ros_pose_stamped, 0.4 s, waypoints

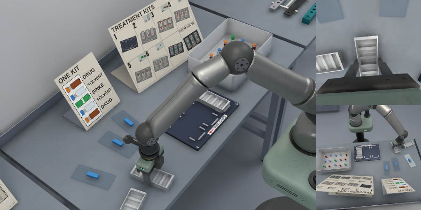R 413 454 20, 0 0 -100, 22 -98 0, 57. Camera -238 1083 1312, 48 -50 -72, -77 -64 -6
pose: {position: {x: 0.4131, y: 0.4542, z: 0.0203}, orientation: {x: 0.994, y: 0.109, z: 0.001, w: 0.001}}
gripper: {position: 0.0569}

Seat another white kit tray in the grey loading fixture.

pose: {position: {x: 0.4238, y: 0.3791, z: 0.0632}, orientation: {x: 0.996, y: 0.092, z: 0.001, w: 0.000}}
gripper: {position: 0.0509}
